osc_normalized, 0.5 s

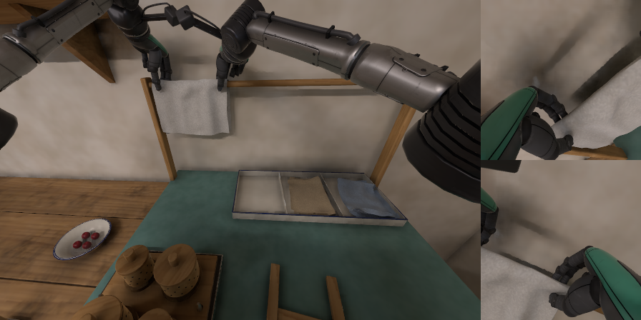R 673 197 365, 40 40 -83, 87 12 47, 19, tips 15 29 125, 24 62 127, 6 63 125, -10 40 66, -22 39 59. L 651 380 364, 8 19 -98, -99 -13 -11, 24, tips 15 -26 124, 23 -65 125, 6 -64 126, -10 -40 66, -21 -39 60. Base. Head 13 24. Camera 147 20 428, 83 20 -52, 22 -98 -3

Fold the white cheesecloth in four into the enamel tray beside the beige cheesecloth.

[0.000, 0.000, 0.000, 0.000, 0.000, 0.000, 0.94, 0.001, 0.003, -0.002, 0.001, 0.005, -0.004, 0.001, -0.015, -0.001, 0.000, 0.000, 0.000, 0.000, 0.000, 0.000, 0.000, 0.000, 0.000, 0.000, 0.000, 0.000, 0.94, 0.001, -0.041, 0.001, 0.001, 0.044, 0.002, 0.001, 0.000, -0.005, 0.000, 0.000, 0.000, 0.000, 0.000, 0.000, 0.000, 0.000, 0.000, 0.000, 0.000]
